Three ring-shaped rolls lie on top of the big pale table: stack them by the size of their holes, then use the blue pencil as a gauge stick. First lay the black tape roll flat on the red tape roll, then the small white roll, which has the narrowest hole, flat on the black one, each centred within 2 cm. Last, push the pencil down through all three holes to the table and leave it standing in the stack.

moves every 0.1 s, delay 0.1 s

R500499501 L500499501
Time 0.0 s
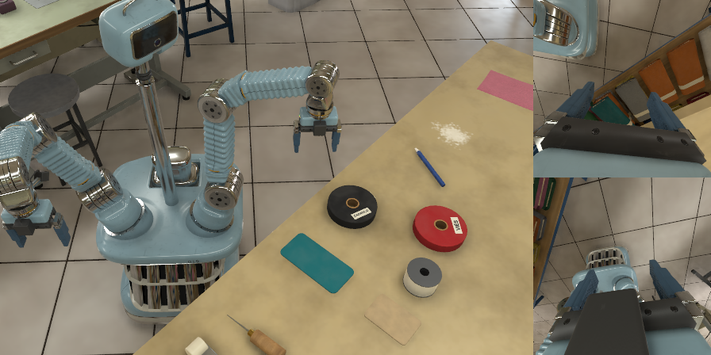C547 R370738421500600500400500497094e348713490 L537731495500600500600500503094e470708520

R500496501 L500496501
R500490501e500492500 L500490501e500491500
R500482501e500482500 L499482501e499482500
R499475501e500477500 L499475501e500477500
R499471500e502478497 L500471501e503478499
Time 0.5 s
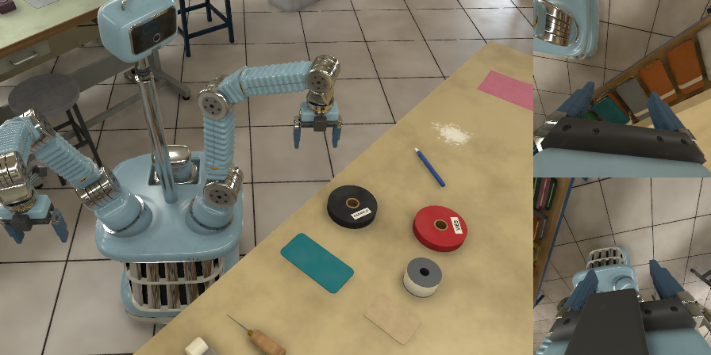C547 R370731421500600500400500497094e348707490 L537724495500600500600500503094e471702520

R500473500e501479498 L500473500e502478500
R500477501e500478500 L500477500e500478500
R499477501e500478501 L500477501e500478500
R500476501e500478500 L500477501e500478500
R500478501e499478500 L500478501e499478500
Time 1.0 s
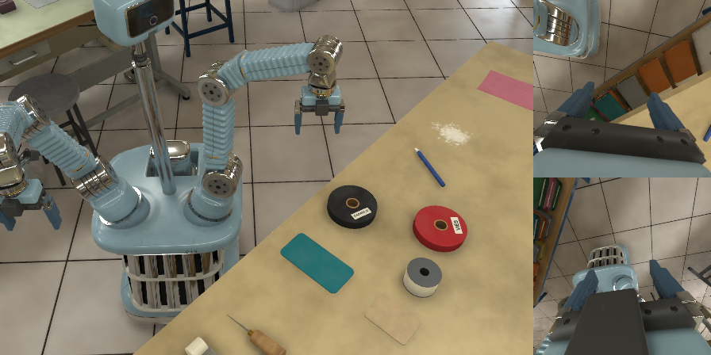C547 R370718421500600500400500497094e348696489 L537712495500600500600500503094e471691520

R499483501e498478503 L499483501e497478501
R499490501e498485503 L499490501e496485501
R500496501
hold
hold
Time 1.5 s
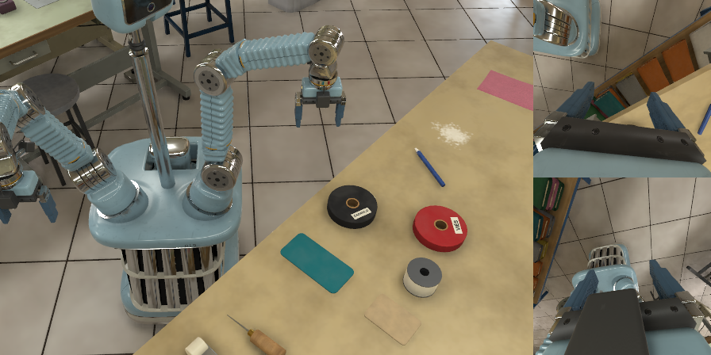C547 R370714421500600500400500497094e348690490 L537708495500600500600500503094e470685520

hold
hold
L503500491504508496469
L506501480508516492500
L507502473510521490500
L508503471510522489500
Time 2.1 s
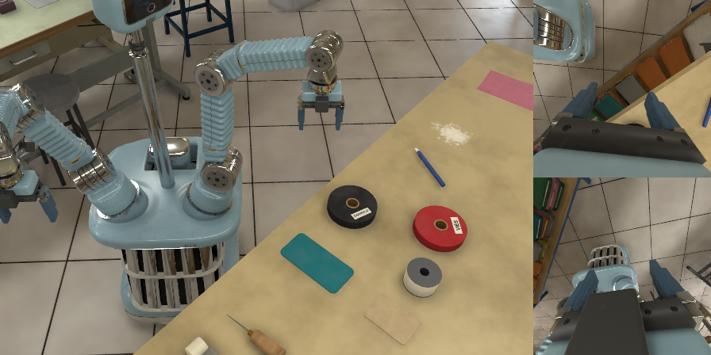C547 R370714421500600500400500497094e348690490 L538708489508599507599493488070e471685520

L509503469511523488500
L509501469511523488500
L509501468511523488500e506500493
L509501466512523489500e508500491
L509500466512523489500
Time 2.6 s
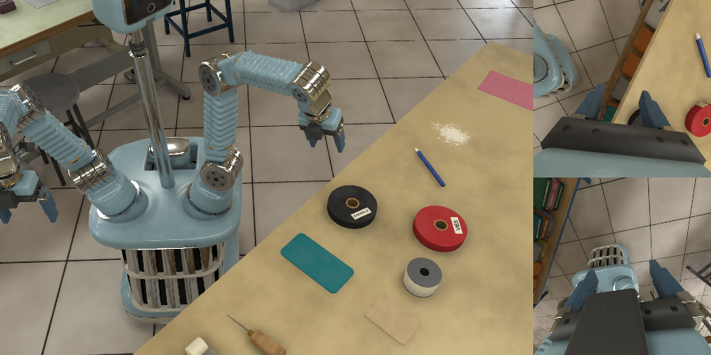C547 R370714421500600500400500497094e348690490 L543710472533592519583481447063e475685517

L510500465512523489500
L509500465511523489500
L509500464511523489500
L509499464511523489500
L509500464512523489500
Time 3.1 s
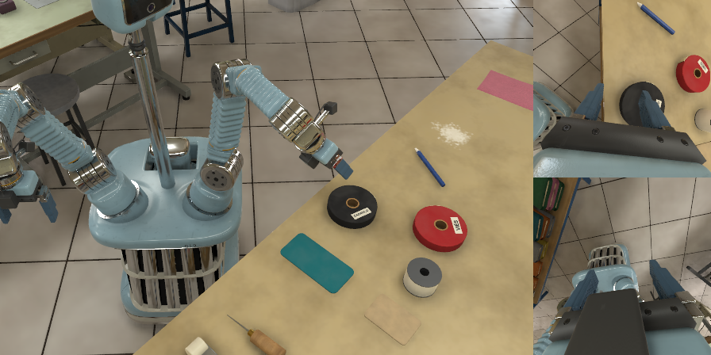C547 R370714421500600500400500497094e348690490 L548711453558579519550483415063e484686513

L509500464512523490500
L508499465511522490500
L506499471509518491500
L504499478507514493500
L503499486504509496500
